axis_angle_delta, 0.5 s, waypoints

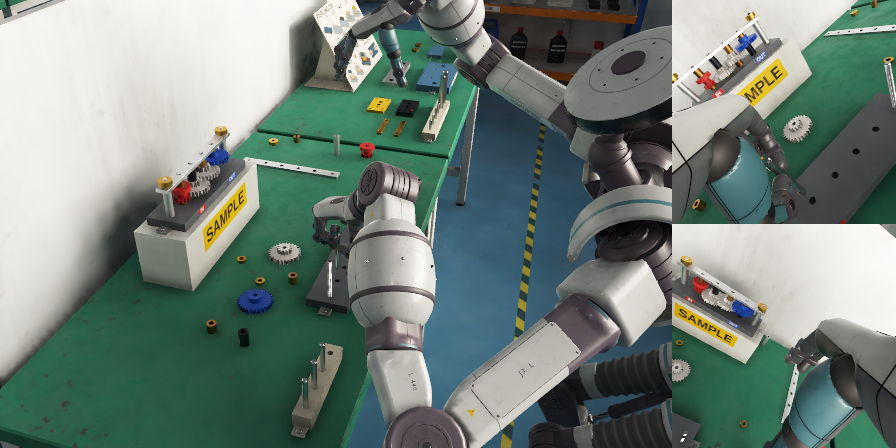R 683 -117 371, 0 0 -100, 100 0 0, 119, tips 21 -13 152, 30 130 154, 6 130 155. L 656 175 99, 9 -4 -99, -95 29 -10, 0, tips 24 -42 133, 28 -67 135, 9 -55 79. Base. Camera 266 1194 877, 30 -78 -55, -93 -36 0

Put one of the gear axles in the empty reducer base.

right position: 0.0 -0.1 0.0
left position: -0.1 0.0 -2.3; rotation: -0.60 -0.79 -0.09 0.2; gripper: 0.0; thumb: 0.1 -0.5 -0.2; index: 0.1 0.5 -0.2; middle: 0.0 0.0 0.0
base: 0.0 0.0 0.0
